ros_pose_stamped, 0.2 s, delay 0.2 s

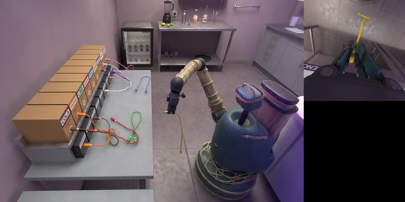R 596 -80 863, 8 -1 -100, 14 99 0, 15. Base. Camera 877 776 1637, -13 -78 -61, -99 16 1
pose: {position: {x: 0.5955, y: -0.0798, z: 0.8634}, orientation: {x: 0.071, y: 0.997, z: -0.002, w: 0.043}}
gripper: {position: 0.0148}
base: {forward: 0.0000, left: 0.0000, turn_left: 0.000}

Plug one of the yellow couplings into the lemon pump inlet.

pose: {position: {x: 0.5957, y: -0.0799, z: 0.9068}, orientation: {x: 0.071, y: 0.997, z: -0.002, w: 0.042}}
gripper: {position: 0.0000}
